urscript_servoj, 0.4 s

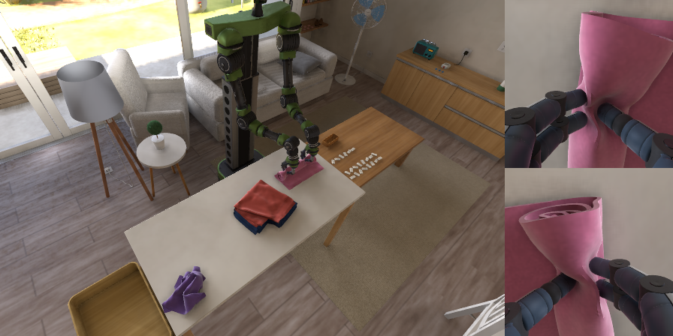R joints -13 13 84 -6 -75 -165, 538 -130 831, -29 1 -96, -96 3 29, 13, tips 0 -20 146, 12 9 148, -12 11 147. L joints -19 16 80 -7 -74 -160, 536 48 831, -29 0 -96, 96 0 -29, 9, tips 0 16 146, 12 -11 147, -12 -8 147. Torso joints 672. Base. Camera 1259 -1083 2140, -49 45 -75, 63 78 5
servoj([-0.2246, 0.2346, 1.4580, -0.1132, -1.3049, -2.8755]) # right
rq_move(228) # right
set_thumb([0.000, -0.020, 0.146]) # right
set_index([0.012, 0.009, 0.148]) # right
set_middle([-0.012, 0.011, 0.147]) # right
servoj([-0.3353, 0.2712, 1.4023, -0.1231, -1.2904, -2.7906]) # left
rq_move(237) # left
set_thumb([0.000, 0.016, 0.146]) # left
set_index([0.012, -0.011, 0.147]) # left
set_middle([-0.012, -0.008, 0.147]) # left
set_torso([0.672])
set_base([0.000, 0.000, 0.0000])

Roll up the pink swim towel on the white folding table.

servoj([-0.2132, 0.2924, 1.3626, -0.0528, -1.5037, -2.8946]) # right
rq_move(255) # right
set_thumb([0.000, -0.014, 0.144]) # right
set_index([0.012, 0.003, 0.145]) # right
set_middle([-0.012, 0.005, 0.145]) # right
servoj([-0.3210, 0.3330, 1.2956, -0.0386, -1.4764, -2.8216]) # left
rq_move(254) # left
set_thumb([0.000, 0.011, 0.143]) # left
set_index([0.012, -0.005, 0.145]) # left
set_middle([-0.012, -0.002, 0.145]) # left
set_base([0.000, 0.000, -0.0001])
